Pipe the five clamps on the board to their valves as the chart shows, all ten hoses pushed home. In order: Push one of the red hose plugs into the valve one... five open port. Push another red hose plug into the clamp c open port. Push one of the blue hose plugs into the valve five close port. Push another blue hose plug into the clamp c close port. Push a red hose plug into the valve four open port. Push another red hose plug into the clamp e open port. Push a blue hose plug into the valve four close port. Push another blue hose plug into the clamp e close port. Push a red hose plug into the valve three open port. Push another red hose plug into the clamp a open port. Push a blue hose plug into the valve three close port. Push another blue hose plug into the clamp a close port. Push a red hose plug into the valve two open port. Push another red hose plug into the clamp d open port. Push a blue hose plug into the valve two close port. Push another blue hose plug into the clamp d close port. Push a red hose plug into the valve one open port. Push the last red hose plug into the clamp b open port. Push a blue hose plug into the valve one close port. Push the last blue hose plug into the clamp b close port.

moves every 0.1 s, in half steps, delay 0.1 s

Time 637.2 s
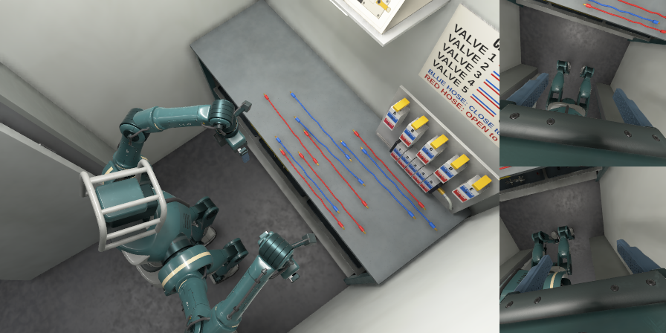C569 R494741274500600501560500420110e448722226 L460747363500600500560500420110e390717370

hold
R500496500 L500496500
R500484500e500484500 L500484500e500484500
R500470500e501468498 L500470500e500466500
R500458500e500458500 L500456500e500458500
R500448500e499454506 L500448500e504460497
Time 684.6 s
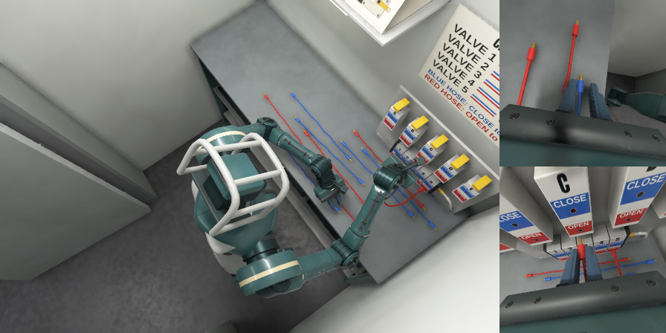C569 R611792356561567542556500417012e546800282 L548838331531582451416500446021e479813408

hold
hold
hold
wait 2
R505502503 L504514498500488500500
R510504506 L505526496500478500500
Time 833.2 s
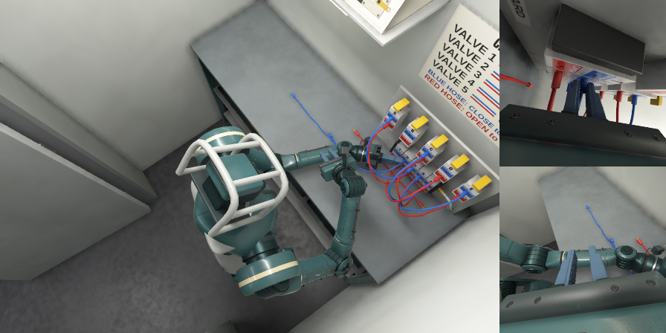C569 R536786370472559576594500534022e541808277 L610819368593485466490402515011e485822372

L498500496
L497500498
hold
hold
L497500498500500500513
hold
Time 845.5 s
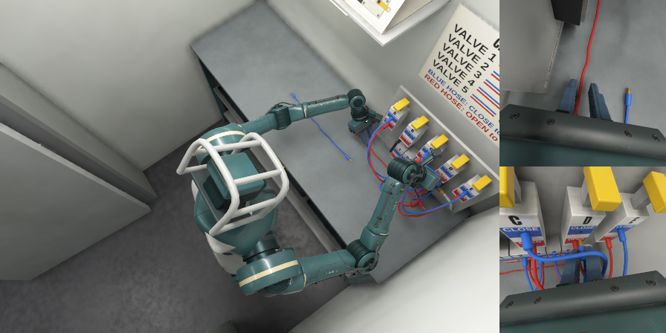C569 R623779339571570508551457425012e557783278 L586839401533582453418500443021e494796412

R504496498
hold
R506496497501502498500
R511494497502504497500
R512494500
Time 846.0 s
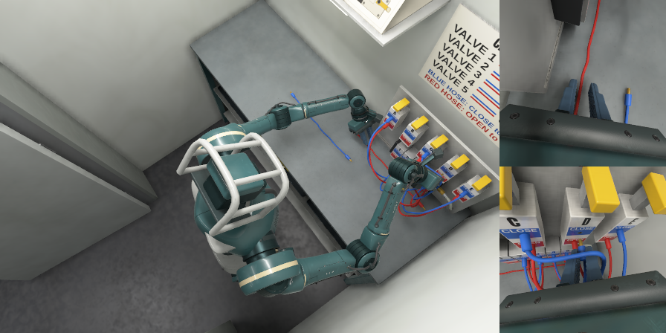C569 R624779340571570508550457425012e557782279 L586839401533582453418500443021e494796412

R512496500
R512496500
R511496501
R512496502 L500514500
R514498503 L503534499498502499500
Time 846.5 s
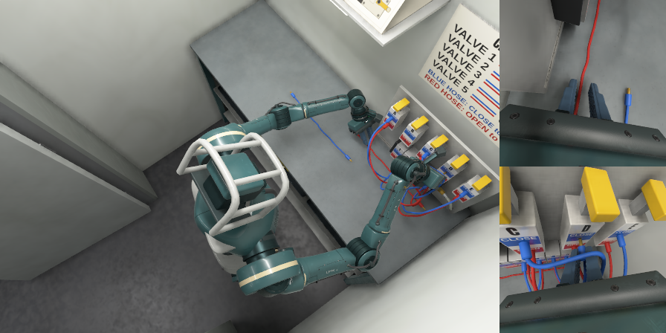C569 R626779341571570508550457424012e557781280 L586840401533582453418500443021e494797412

R514498503 L503540499
R516496504 L503532499
R516496504 L502520501
L502510501500500500485
hold
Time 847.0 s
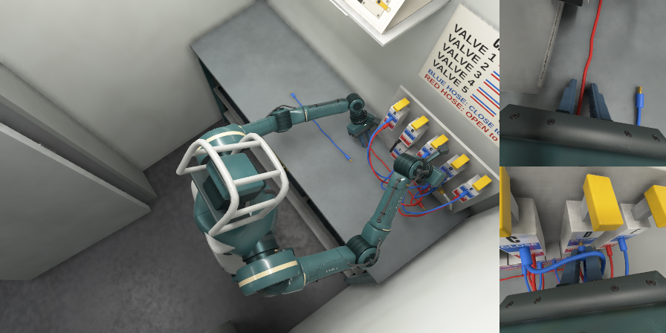C569 R627779342571570507550458424012e557779282 L586846401533581452417500444016e495798410

hold
hold
hold
L498502503
L492498509
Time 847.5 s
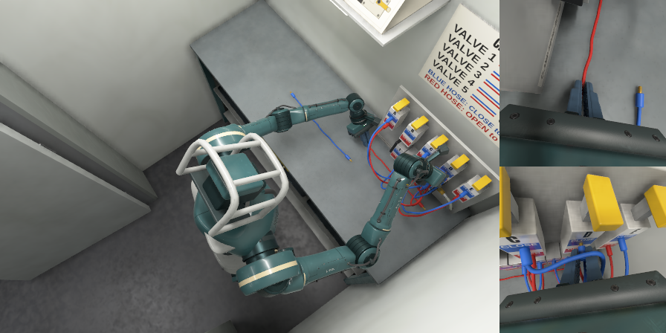C569 R627779342571570507550458424012e557779282 L586846401533581452417500444005e495798410

L482496524
L470494540
L457496559
L447498573
L441500579500500500500
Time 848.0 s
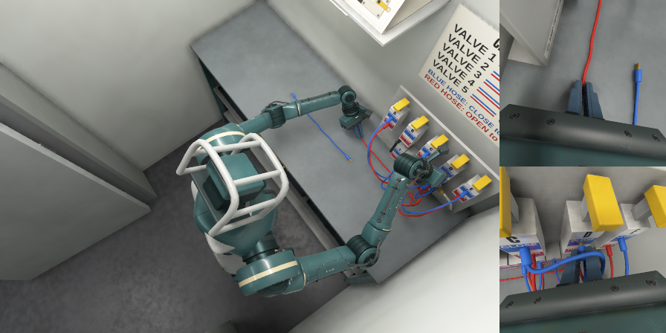C569 R627779342571570507550458424012e557779282 L575845414533582452417500444005e486799418

L437500582
L437500582
L436502583500500500500
L436504583
L437502582
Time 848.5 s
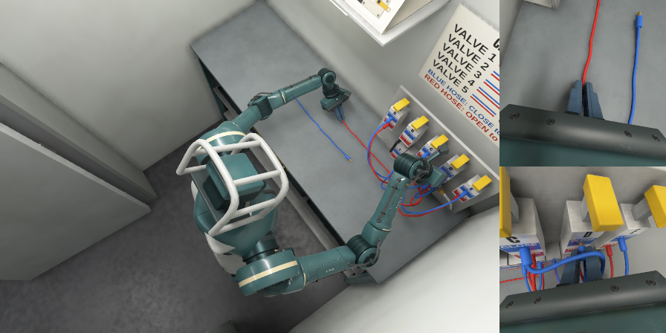C569 R627779342571570507550458424012e557779282 L557845436533582452418500443005e473798427

L437502582
L438502584
L440502581
L443502576
L453504563
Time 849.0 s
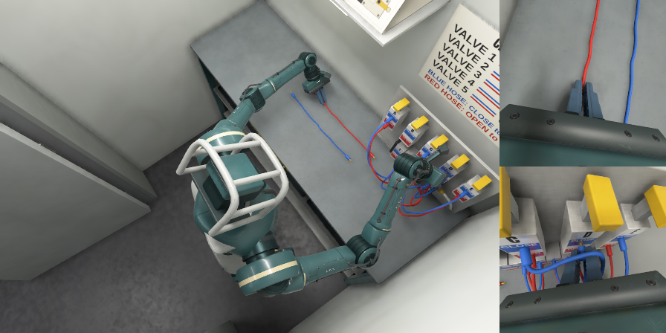C569 R627779342571570507550458424012e557779282 L539845458533581452418500443005e468792432

L467504546
L481506526
L493506512502500501517
L500504504
hold
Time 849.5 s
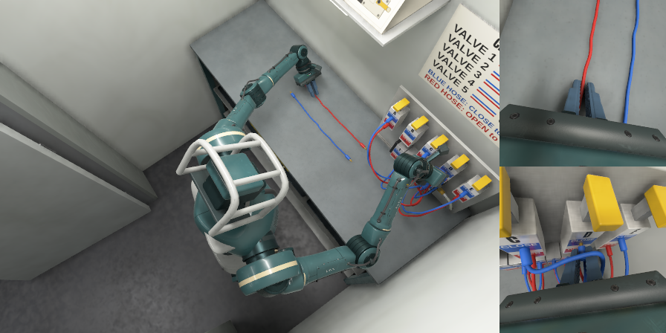C569 R627779342571570507550458424012e557779282 L534846465533582452417500444020e470789434

hold
hold
L500494500
L500486500
L506476494
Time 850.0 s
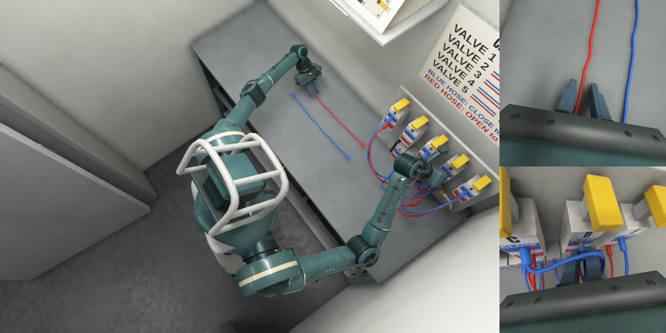C569 R627779342571570507550458424012e557779282 L534845465533582453418500443022e469789434

L513466485e481498505
L526468467e480502502
L542478443500498500500
L558488423
L568494410
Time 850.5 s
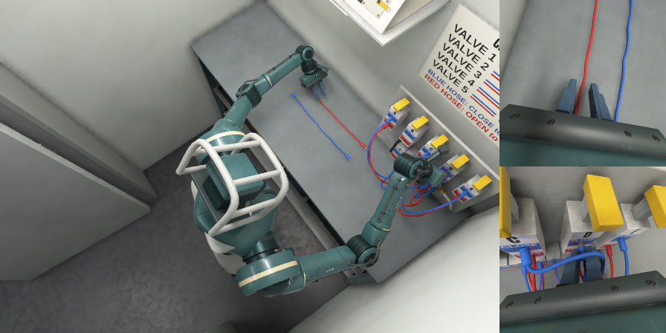C569 R627779342571570507550458424012e557779282 L543838453533582453418501443022e465792433

L572498403497498501500
L574500402
L573500404
L573498404500498500500
L572500403
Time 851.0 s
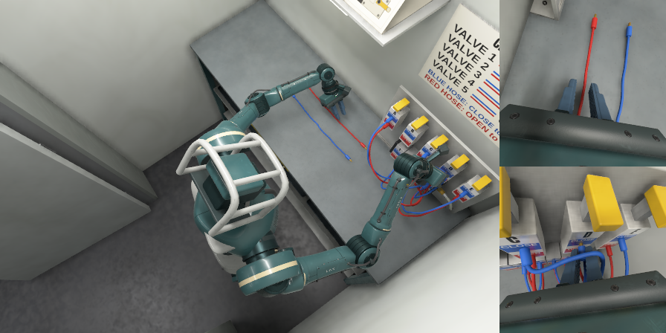C569 R627779342571570507550458425012e557779282 L564837426534582453419500441022e475797426

L572500403
L570498409
L564498417500498500500
L549500434
L533500454
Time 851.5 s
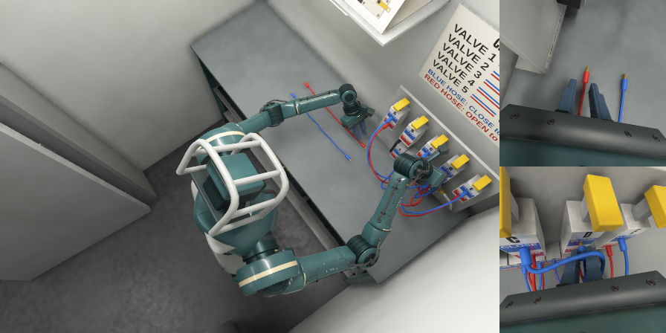C569 R627779342571570507550458425012e557779282 L581837403534582454420500441022e489799415

L519500479
L508502493
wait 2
L500500500
hold
L497506501
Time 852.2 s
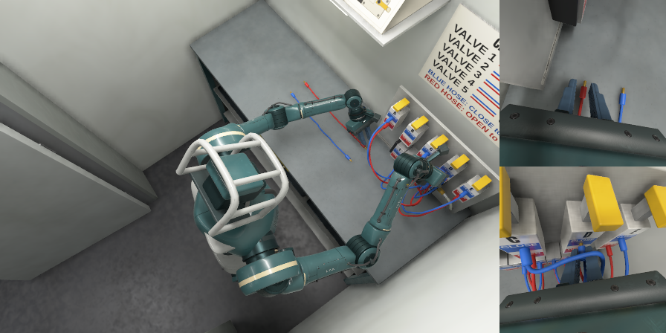C569 R627779342571570507550458424012e557779282 L584837400534582454420500440022e491798414

R514496503 L489520503
R518496505 L484532504500498500500
R523496508 L489538503
R526498510 L499536502
R525498509 L502532501
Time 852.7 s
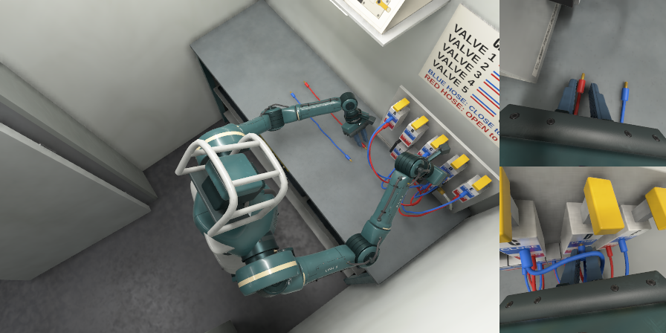C569 R628779343570571507550458425012e557778283 L581844400535582454420500440022e488802413

R516498504 L502524501
R508498498
R503498495 L503506502
R500496496
hold
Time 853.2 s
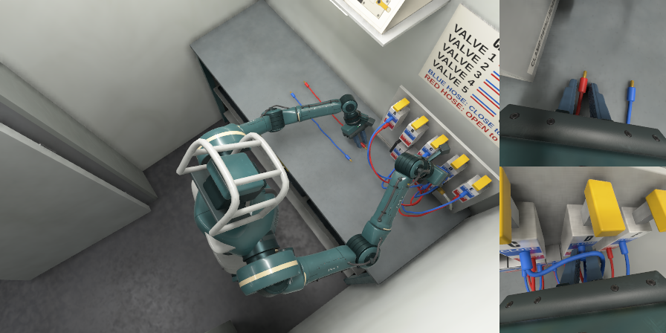C569 R628779343571569508550457425012e557779282 L581846401535582454420500440022e488802413

hold
L500506500502500501478
hold
hold
hold
hold
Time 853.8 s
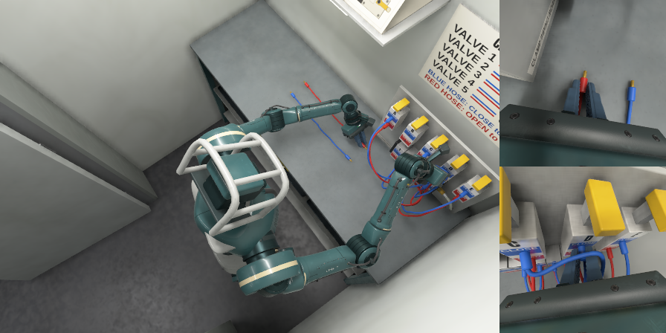C569 R628779343572569508550457425012e557779282 L581846401534582454420500440012e488802413

hold
R501496494500502500513
hold
hold
hold
R505496496 L500502500
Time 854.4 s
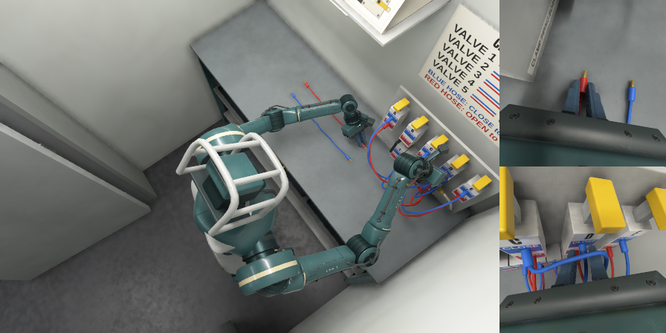C569 R627779343571570508550457425021e557779282 L581846401535582454420500440012e488802413

R497490494 L500494500
R485482494504498498500 L501484498497498501500
R461472496508490498500 L500470493492492502500
R437464501512482500500 L497464489485486503500
R414458509516472500500 L496468484475478504500e482508508
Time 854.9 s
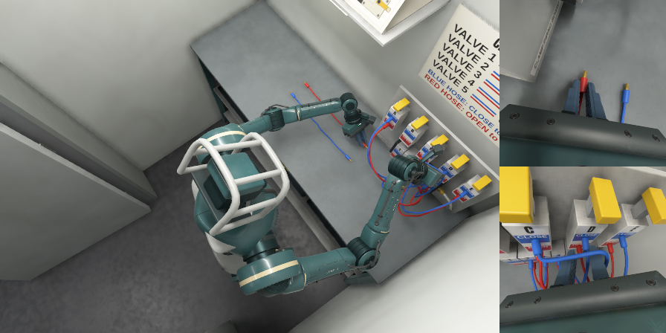C569 R619774343571569516556460427024e557782279 L581841399536579451424495436012e487802414

R399460516521462500500 L495474476469472505500
R391464521523456500500 L494478474465468505500
R387470525523454500500 L493480473462466506500
R382492536519452506497 L492482474462464506500
R383512548515450511500 L493484475462466506500
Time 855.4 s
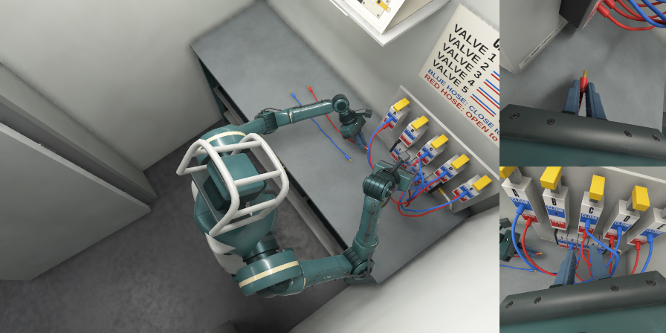C569 R589767349554563555582474449022e553793275 L579835392550563441448468421012e478809413

R383526555511450513500 L495484476462466506500
R384536558508448514500 L494482474462466506500
R383540560507448516500 L493484473462464506500
R385540561507448516500 L494484474462464506500
R386540559505448515500 L493484475462466506500
